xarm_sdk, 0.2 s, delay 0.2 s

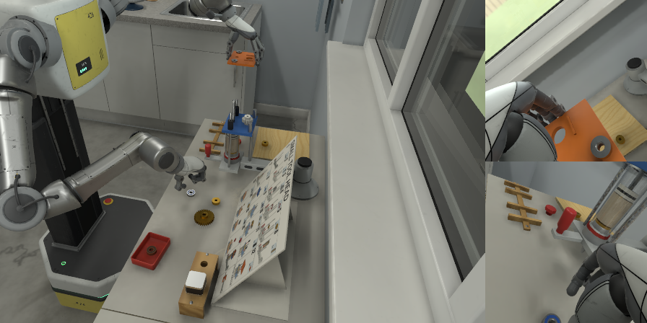R 487 -131 47, -4 12 -99, 63 78 6, 23, tips 15 24 122, 17 78 124, 7 47 80, -11 44 71. L 572 251 341, 0 0 -100, -100 -1 0, 91, tips 10 2 134, 25 -106 136, 7 -104 136, -12 -106 131. Base. Camera 779 -954 816, -12 78 -61, 98 19 5
right.set_servo_cartesian([486.8, -131.0, 47.1, 176.4, -6.1, 141.6])
right.set_gripper_position(187)
right.move_thumb(15.3, 23.5, 121.8)
right.move_index(16.8, 78.2, 123.6)
right.move_middle(7.0, 46.8, 80.1)
right.move_ring(-10.7, 43.6, 71.0)
left.set_servo_cartesian([572.1, 250.9, 340.5, 180.0, 0.1, -89.6])
left.set_gripper_position(744)
left.move_thumb(10.0, 1.7, 134.1)
left.move_index(25.2, -106.2, 136.2)
left.move_middle(6.7, -104.4, 136.0)
left.move_ring(-11.6, -105.7, 131.3)
base.move(0.0, 0.0, 0.0)

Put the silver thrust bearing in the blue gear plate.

right.set_servo_cartesian([486.3, -130.7, 36.0, 176.3, -6.0, 140.3])
right.set_gripper_position(188)
right.move_thumb(14.9, 23.4, 121.8)
right.move_index(16.3, 78.1, 123.5)
right.move_middle(6.2, 47.0, 80.3)
right.move_ring(-10.7, 43.6, 71.1)
left.set_servo_cartesian([572.1, 250.6, 341.3, 180.0, 0.2, -89.6])
left.set_gripper_position(623)
left.move_thumb(7.0, -21.3, 134.9)
left.move_index(24.4, -96.9, 138.1)
left.move_middle(6.3, -98.3, 136.0)
left.move_ring(-11.6, -101.6, 131.6)
